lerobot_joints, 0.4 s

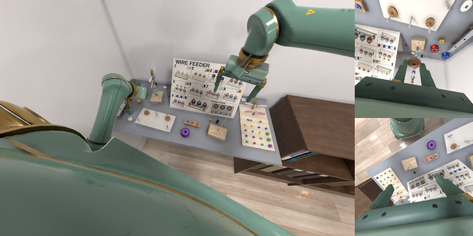R joints 109 10 -105 82 -103 96 -140, 475 -9 324, 0 0 -100, 0 100 0, 110. L joints -3 18 16 134 52 -107 43, 412 372 207, 65 10 -75, -16 99 0, 32. Torso joints 418. Base. Head 27 57. Camera 103 31 642, 48 24 -84, 45 -89 0
{"right_j1.pos": 108.8, "right_j2.pos": 9.5, "right_j3.pos": -104.8, "right_j4.pos": 82.1, "right_j5.pos": -102.6, "right_j6.pos": 96.4, "right_j7.pos": -140.0, "right_grip.pos": 100, "left_j1.pos": -3.1, "left_j2.pos": 18.1, "left_j3.pos": 15.9, "left_j4.pos": 133.6, "left_j5.pos": 52.0, "left_j6.pos": -107.3, "left_j7.pos": 43.2, "left_grip.pos": 29, "t1.pos": 418.3, "forward.pos": 0.0, "left.pos": 0.0, "turn_left.pos": 0.0, "pan.pos": 26.7, "tilt.pos": 57.3}

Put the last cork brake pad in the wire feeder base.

{"right_j1.pos": 108.9, "right_j2.pos": 9.6, "right_j3.pos": -104.7, "right_j4.pos": 82.1, "right_j5.pos": -102.6, "right_j6.pos": 96.4, "right_j7.pos": -140.0, "right_grip.pos": 100, "left_j1.pos": 0.1, "left_j2.pos": 6.7, "left_j3.pos": 5.9, "left_j4.pos": 128.5, "left_j5.pos": 31.1, "left_j6.pos": -113.3, "left_j7.pos": 58.0, "left_grip.pos": 1, "t1.pos": 417.6, "forward.pos": -0.1, "left.pos": 0.0, "turn_left.pos": 0.0, "pan.pos": 26.6, "tilt.pos": 57.3}
